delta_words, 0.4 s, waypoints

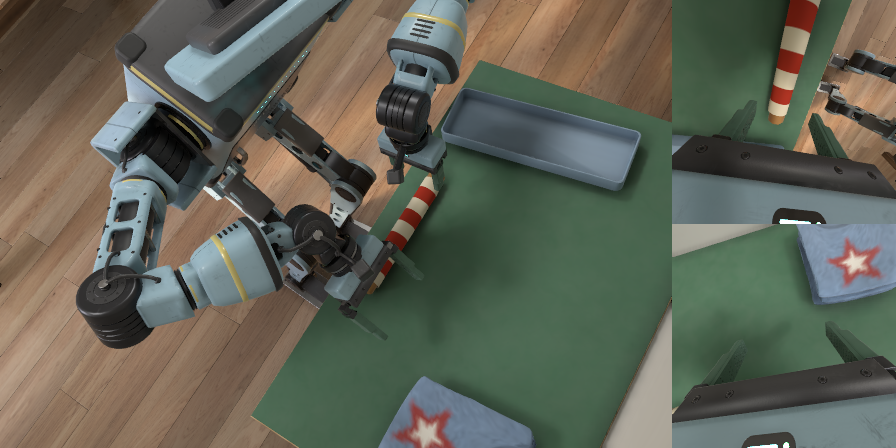R -147 1088 422, 54 76 -35, -54 0 -84, 110. L -101 1116 684, -1 100 0, -84 -1 54, 73. Base. Camera 1206, -20 86 46, 97 23 0

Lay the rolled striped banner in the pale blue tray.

R left 23 up 5 near 47 tipaway 5 tipleft 8 open 1 L left 57 down 23 near 58 cw 1
